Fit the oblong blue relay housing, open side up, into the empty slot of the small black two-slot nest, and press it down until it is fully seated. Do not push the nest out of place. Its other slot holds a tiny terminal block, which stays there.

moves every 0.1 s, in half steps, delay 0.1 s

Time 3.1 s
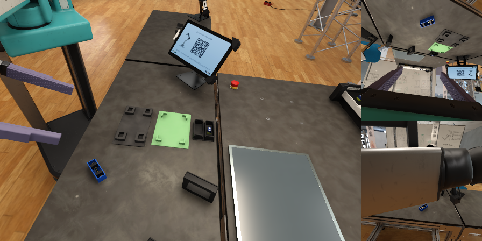C545 R447574329586547518483495598128e380544340

hold
R500508500492498502500
R502522501483494506500
R504538501469486509500
R506552501454478515500
R506556501445472519500
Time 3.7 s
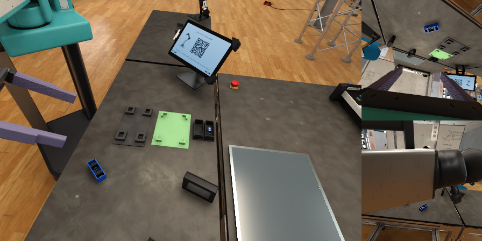C545 R447580329583554515475510596128e382544342

R504556501441468520487
R502552501440464522500
R502550500441462522480
R502546500444460523500
R500546500446458523480
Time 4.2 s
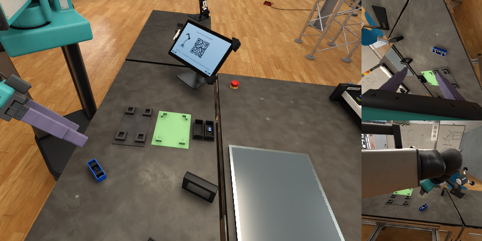C545 R448595329565576503439550562095e394545350

R502544500446454525500
R502542500449454526484
R501540498451452526500
R501542498453452527496
R500542498455450527500
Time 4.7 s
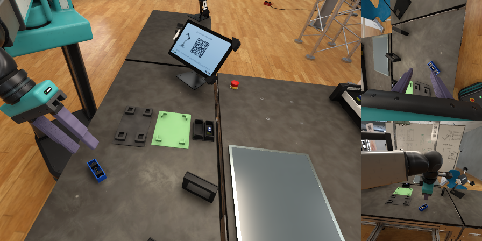C545 R448605329549587491414550510055e402547357

R502540500455448529500
R502542500457448528500
R504544499460450530500
R504542499464452529500
R504538499469458526500
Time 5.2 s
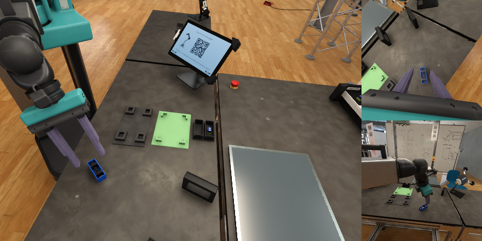C545 R449617328533591475413519454055e412553366

R504536499477468518500
R504532499486480511500
R502522501493490506500
R502514501
hold
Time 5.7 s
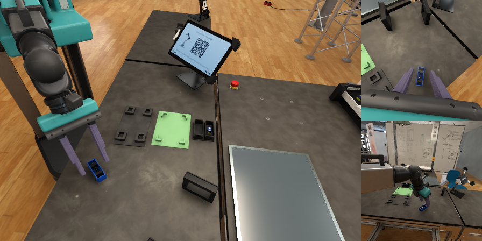C545 R450625328528591468425500434055e417561371

R500502500
hold
hold
R500500500
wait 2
R500514502500500500481
R501526504
R500526502
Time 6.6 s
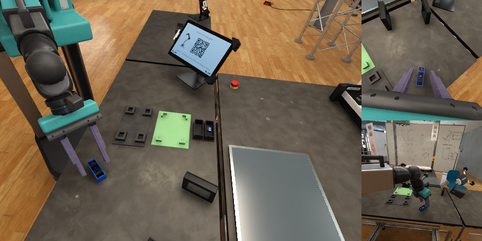C545 R450627329528591468424500435055e417562372

R500516500
R498508500
hold
R500500500
R500498500500500500464
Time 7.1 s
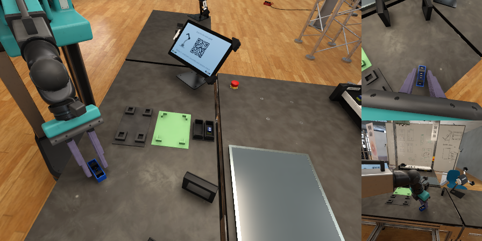C545 R450631329528591468424500435036e417566372

hold
R500500500
hold
R500498500
R502490500
R502478501
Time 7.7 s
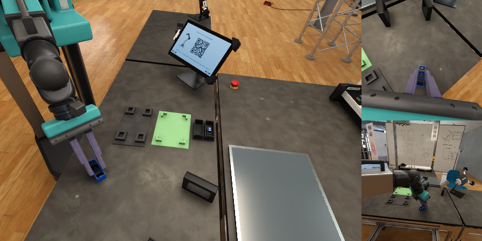C545 R450630329528591468424500435023e417565372

R505468503
R507464504
R507470504
R507478503
R504488501
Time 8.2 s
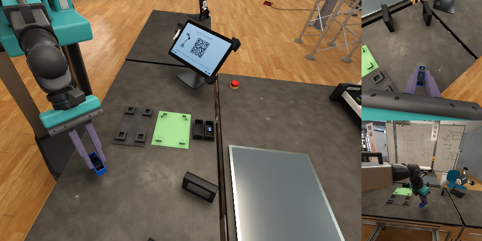C545 R451622330528591468424500435023e418559373

hold
hold
hold
R517494510500504502500
R537490524502508501500
R562486537504514501500
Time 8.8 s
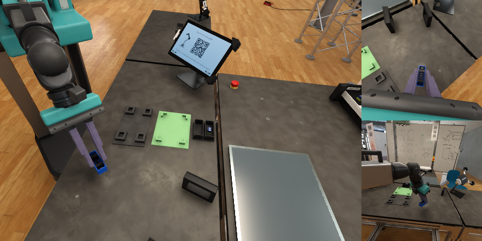C545 R453621331527591468424500435023e420558374

R579486547506520501500
R588488553506526501500
R591492557504530499500
R593496556504532499500
R593498556503534497500
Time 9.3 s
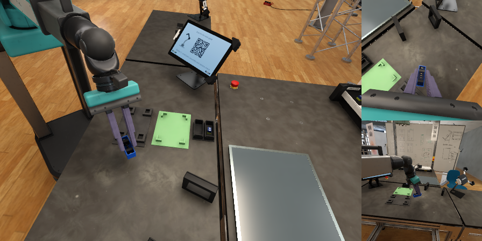C545 R473618343520592467412502452023e442554384

R595500554501534498500
R593500556500536498500
R591500557498536500500
R591500555498536500500
R591500555497532503500
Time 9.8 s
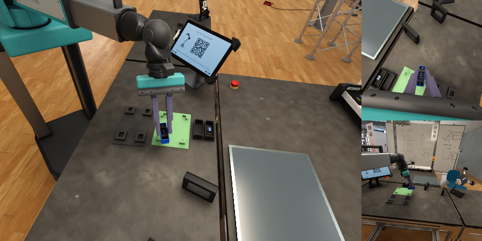C545 R498618358509592462402503483023e471554398

R591502555497530503500
R584506550497524503500
R572512543496518501500
R553518533
R536522522
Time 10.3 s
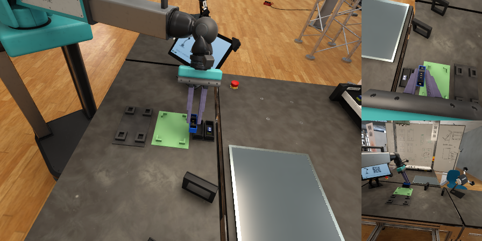C545 R521619371497591458400500508023e500556411

R519518510500500500500
R507512504
hold
hold
hold
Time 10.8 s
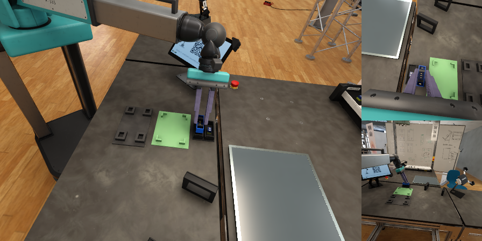C545 R526623374496591458400500509023e505559413

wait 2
R500502500
R498504499
R498508499
R500510500
R500514500
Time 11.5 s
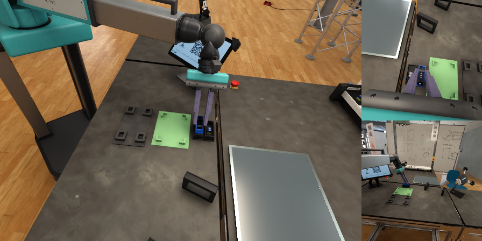C545 R525624374496591458400500509023e505560413

R500516500
R500518500
R500518500
R500516500
R500516500
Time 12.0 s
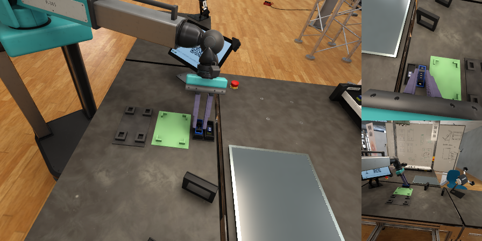C545 R525629374496591458400500509023e505564413

R500514500
R500514500
hold
hold
R500508500
R500500500
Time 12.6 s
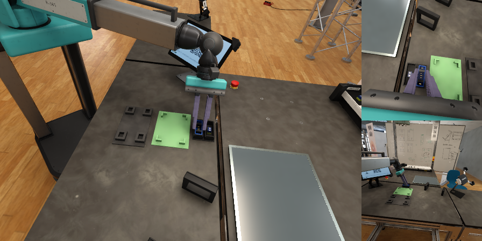C545 R525630374496590458400500509023e505566413

hold
R500498500500500500515
R500498500500500500507
hold
hold
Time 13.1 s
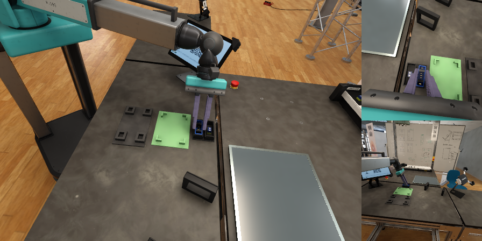C545 R526630374496591458400500509030e505565413

hold
hold
R500498500500500500503
R500480500
R498458500500500500530
